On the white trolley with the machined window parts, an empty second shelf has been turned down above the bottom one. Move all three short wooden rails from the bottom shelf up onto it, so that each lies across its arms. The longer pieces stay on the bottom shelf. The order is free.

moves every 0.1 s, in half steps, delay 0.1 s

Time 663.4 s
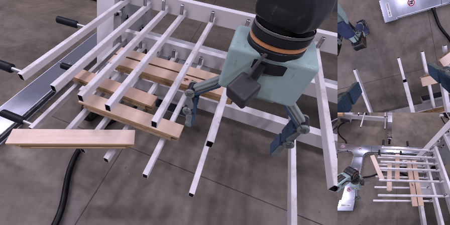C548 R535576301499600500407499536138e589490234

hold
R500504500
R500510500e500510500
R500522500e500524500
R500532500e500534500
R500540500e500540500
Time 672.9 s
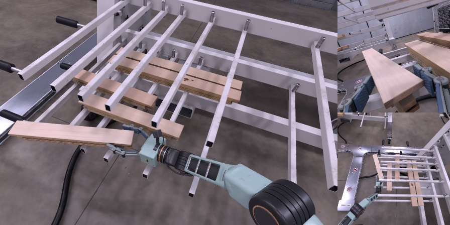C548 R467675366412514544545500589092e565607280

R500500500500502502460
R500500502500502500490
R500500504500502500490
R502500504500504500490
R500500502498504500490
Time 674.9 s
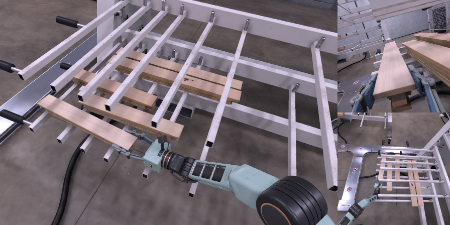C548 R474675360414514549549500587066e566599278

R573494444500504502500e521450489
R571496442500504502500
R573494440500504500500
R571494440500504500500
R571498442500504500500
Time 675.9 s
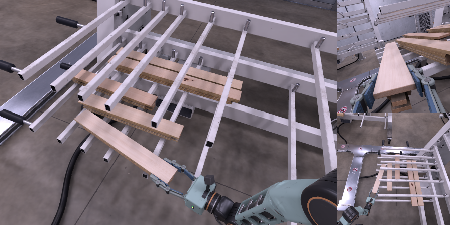C548 R510675330420514559559500581066e575579273

hold
R500498500500500500500
hold
R498498500500500500529
hold
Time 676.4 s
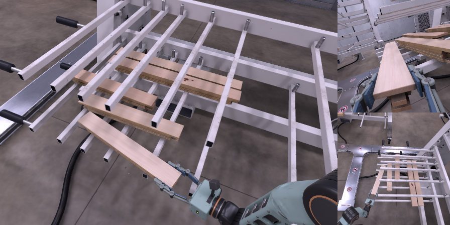C548 R513675328421514559560500580066e576579274

R500500500
hold
hold
hold
R498500502
R490502505494500492500
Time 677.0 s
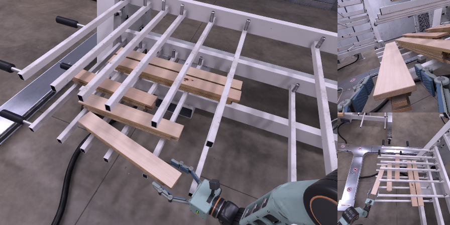C548 R513675328421514559560500580095e576579274

R481504513489500483500
R475502519483500477500
R471504522480498473500
R467500524480498471500
R462500528480500471500
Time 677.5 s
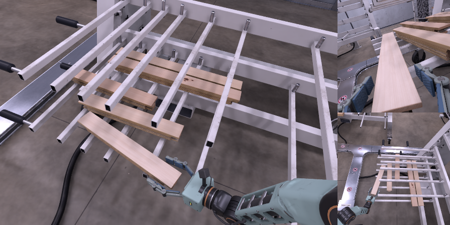C548 R507676332424532556559500581095e576570267

R456500530481500475500
R452502533485500479500
R448504535493500488500
R446508535
R454514529500500498500
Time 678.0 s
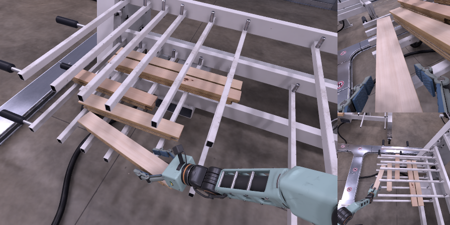C548 R493676342432555549559500581095e574570266

R467514522
R483510511
hold
R500500500
R500500500
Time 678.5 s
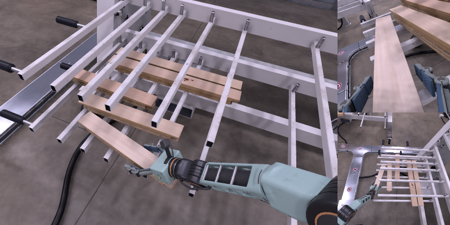C548 R487679346433555549559499581095e571574268

R500500500500500500460
R500500500500500500460
R500500500500500500460
R500500500500500500460
R500500500500500500460
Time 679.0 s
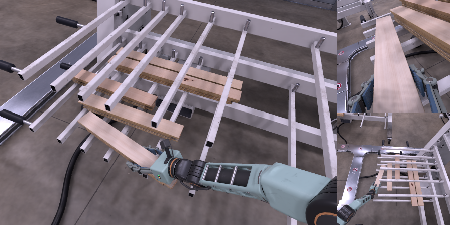C548 R487679346433555549559499581065e571574268

R500500500500500500490
R500500500500500500490
R500500500500500500490
R500498500
R498488502502500502500
R498474502504500506500
R498462502504500508500
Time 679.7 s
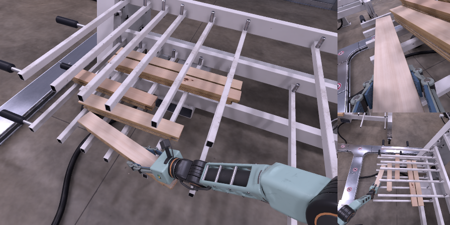C548 R487678346432555549559499581064e572573267

R500462500504500506500
R502474500506500506500
R500486500
hold
hold
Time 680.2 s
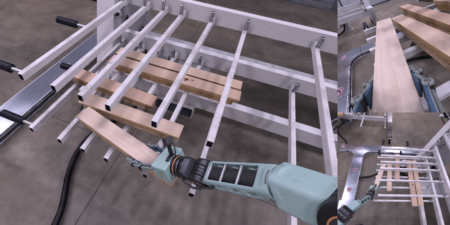C548 R487672346431551551559499581064e573571266

R500496500502500504500
hold
R503484490502496502500
R506458472502492502500
R512428459502488504500
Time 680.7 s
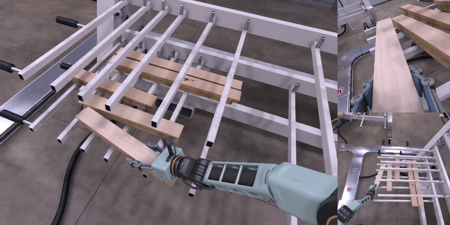C548 R487671346430551550558500582064e574570266

R519412449502484502500
R527402449502482502500
R531398452502484504500
R536398462502486504500
R540396470502488504500
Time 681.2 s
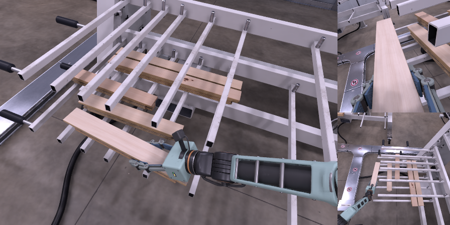C548 R493649333424551540546499589064e590554257

R543396484502490504500
R546394497502492504500
R553400515
R562410532500498504500
R567430548500498504500
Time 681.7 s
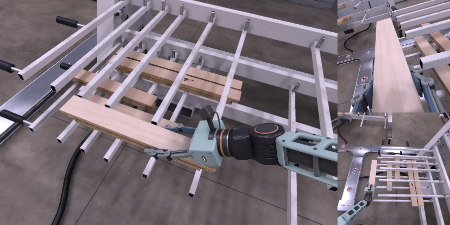C548 R507620330421551533538499593064e602542241

R570444564
R568460574502500504500
R565472582
R563484586
R565492586
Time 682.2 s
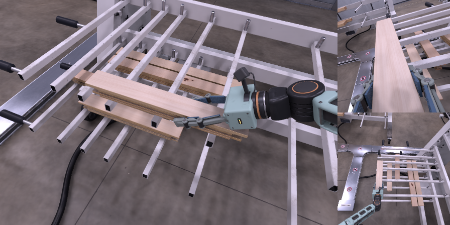C548 R524609346420551530535500594064e605545246

R567494586
R567494588e507540558
R567496592e508550563
R565504592e516560567
R567506592e520568569
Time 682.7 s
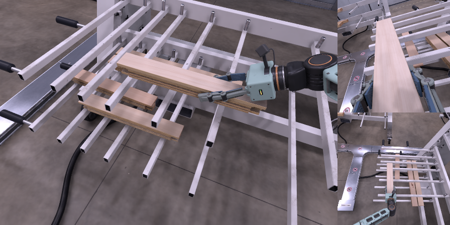C548 R542609370420551530535500594064e608557263

R561506592504504504500e520582571
R551512583e518588565
R540520566504504504500e517586555
R529526552e513576545
R518536537502502502500e506564534
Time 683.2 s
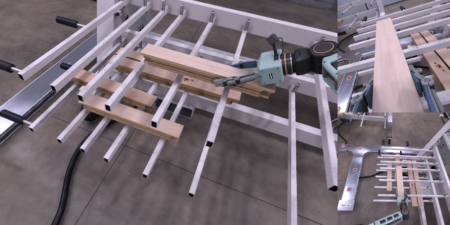C548 R558614392420552531536500593064e613580282

R507536522500502500500e501546524
R501526512500502498500e499526512
R502514506502500498500e500516508
Re502506504
hold
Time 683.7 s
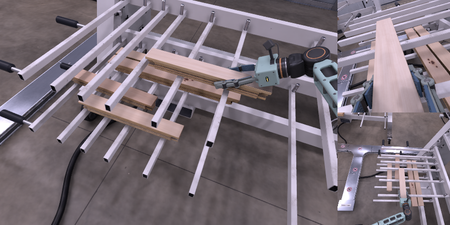C548 R560622397421552532537499593064e613592288

hold
R500498500502500502500
hold
hold
hold
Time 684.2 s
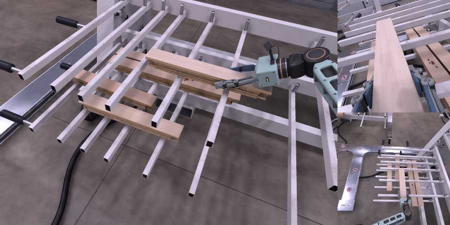C548 R560622397421552532537499593064e613592288

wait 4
R500498500502500502530
R500500500500500500500
hold
hold
hold
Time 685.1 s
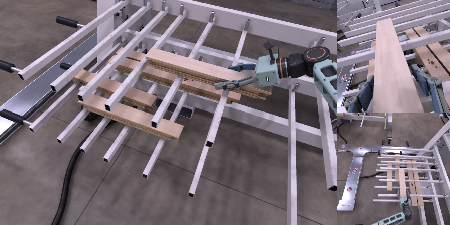C548 R560622397421552532537499593093e613592288

hold
hold
R502486494498502498500
R505462486496504496500
R504440472498510496500
